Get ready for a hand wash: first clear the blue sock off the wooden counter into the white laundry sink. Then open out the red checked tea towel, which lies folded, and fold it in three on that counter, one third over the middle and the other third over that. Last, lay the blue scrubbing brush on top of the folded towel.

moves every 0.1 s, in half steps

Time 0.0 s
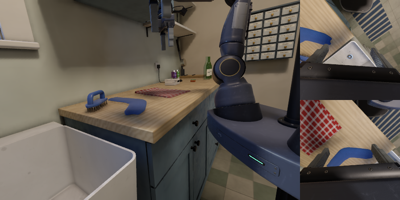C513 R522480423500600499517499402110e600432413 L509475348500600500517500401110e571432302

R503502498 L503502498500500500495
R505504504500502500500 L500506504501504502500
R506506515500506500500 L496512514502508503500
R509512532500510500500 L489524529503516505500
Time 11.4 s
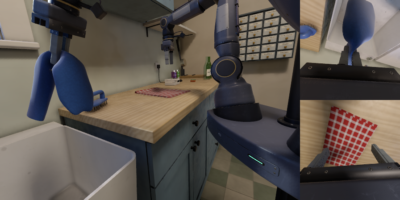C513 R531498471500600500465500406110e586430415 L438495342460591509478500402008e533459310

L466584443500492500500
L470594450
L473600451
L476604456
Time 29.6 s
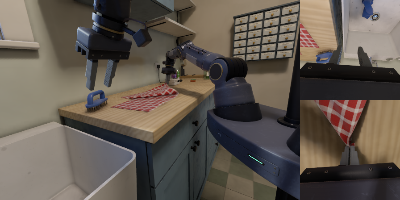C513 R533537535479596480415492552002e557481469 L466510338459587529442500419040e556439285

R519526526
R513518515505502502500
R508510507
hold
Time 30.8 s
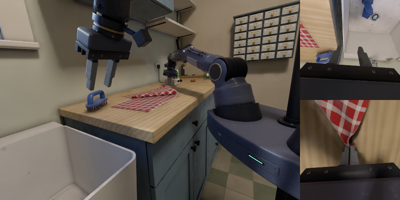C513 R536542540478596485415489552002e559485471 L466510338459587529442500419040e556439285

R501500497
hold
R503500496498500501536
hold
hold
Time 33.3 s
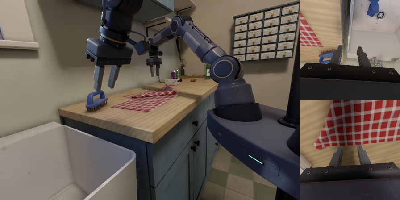C513 R506518511500600500424500436038e545452442 L465513352459587529442500418037e551441294

R416508428500428500500 L498524602500498500500
R417508430500428500500 L495524601500496500500
R416510428498426501500 L496524603
R417512430498426501500 L494522604
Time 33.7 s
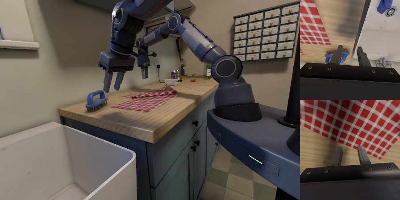C513 R488520496500600500467500406038e541452438 L464518374459587528444500417037e546446310

R420514430500426500500 L495522601501498502500
R419516429500426500500 L496524603
R419518429500424500500 L497524605501498502500
R424518435500430500500 L497522596
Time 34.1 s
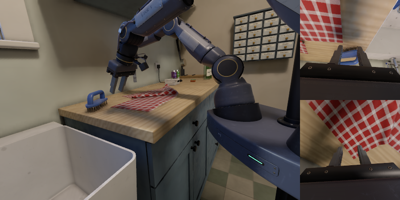C513 R471523482501600500520500402038e534455436 L462523396458587527445500416037e543456327

R431514438501434502500 L496520587500498500500
R444510449499446503500 L498516570
R463508466498464501500 L500512548
R476506477500478500500 L501508530
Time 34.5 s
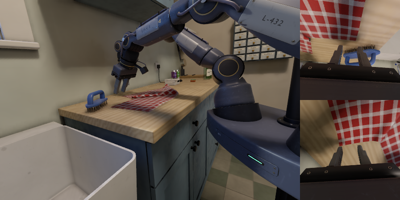C513 R458525472500600499556500417038e527459434 L462526411458587526446500416037e541468339

R490502487500488500500 L500504512
hold
L503498498
hold
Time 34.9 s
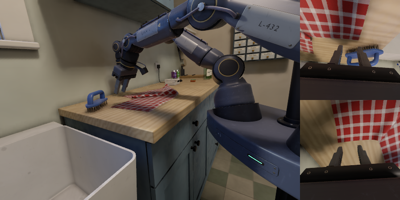C513 R457526471500600499560499420038e526460434 L461527413458587526446500416037e540470341

hold
R504516503 L497514499
R505532504501502502500 L490528503
R507554508 L482548508
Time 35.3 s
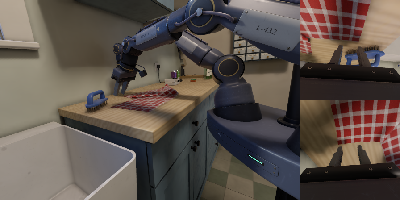C513 R457530472500600500559500420038e526461434 L460530414458587526446500416037e539472342

R505564509500502500500 L476558511
R507566508 L476560511
R505556504 L480550509501500502500
R505538502 L487532505
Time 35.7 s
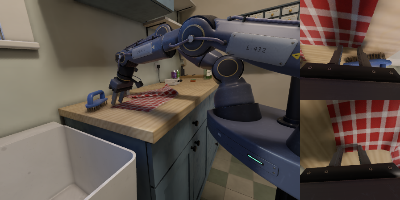C513 R458543473500600499559499419038e524464436 L454542416458587527446500416037e536484346

R503524498 L494518501
L500508500
L502504499
hold
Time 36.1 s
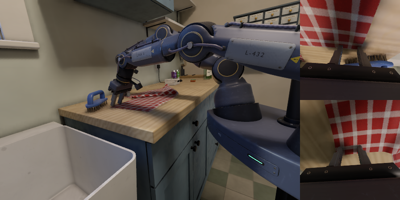C513 R458544473500600500559500419038e524465436 L453543417458587527446500416037e535488347

hold
R502502499500500500490 L503504498500500500490
R502502499500502500490 L503504498500500500490
R501502497500502500490 L503504498500500500490
R503502496 L504504495500502500500
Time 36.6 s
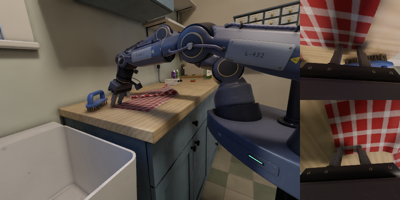C513 R458544473500600500558499419038e524465436 L453543417458587527446500416037e535488347

R503502496500502500500
R503502498500502500490 L504504495498502501490
R503502498500502500490 L503504496498502501490
R503502498500502500491 L503504496498502501491
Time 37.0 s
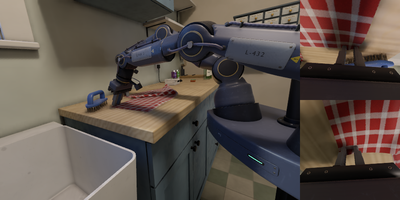C513 R458544473500600500557500418019e524465436 L453543417458586527445499417018e535488346

R503502498500500500491 L503504496500500500491
R503502496500500500494 L503504498500500500494
R503502496500500500494 L503504498500500500494
hold
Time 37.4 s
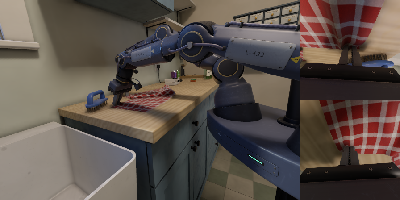C513 R458544473500600500557500418003e524465436 L453543417458586527444499417008e535488346

L504504495
hold
R503502498
hold
R504494500 L506500494
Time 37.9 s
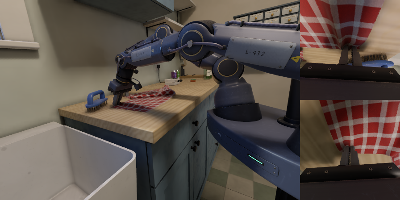C513 R458544473500600500557500418003e524465436 L453543417457586528444499417008e535487346

R508484502 L509494492
R513466507 L515482489
R517454509 L517472490
R519448510 L519466489
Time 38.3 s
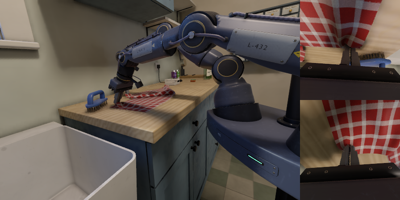C513 R460539474500600500557499418003e526462436 L455539415458586527444499417002e536481344

R518450511 L519470489
R514462508 L515478489
R511474503 L511484491
R507488501
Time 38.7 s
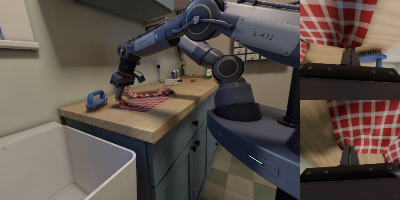C513 R462530476500600500557500418003e529459436 L458534414458586527444499417002e538475342

hold
hold
hold
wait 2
R512498505501504502500 L505498497
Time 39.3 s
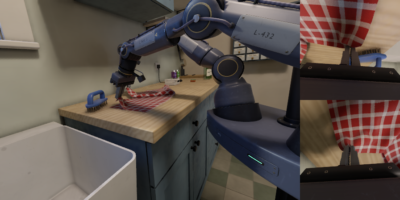C513 R462530477500600500557499418003e529459436 L458534414458586527444499417002e538475342

R524494514501508502500 L507496496
R543488531499514503500 L510492494
R558486543499518503500 L514490492501500502500
R575480556499524503500 L518488492
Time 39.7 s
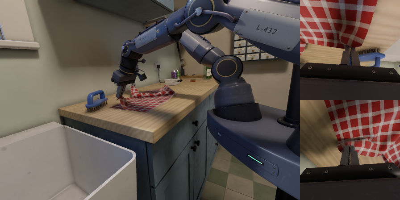C513 R472527484498600500548500412003e534456438 L460532413457586527444499417002e539472341

R585478562499528503500 L520484491502498503500
R588476567499530503500 L520484491
R588476567499530503500 L520484491
R591476568499530503500 L519486489503500501500
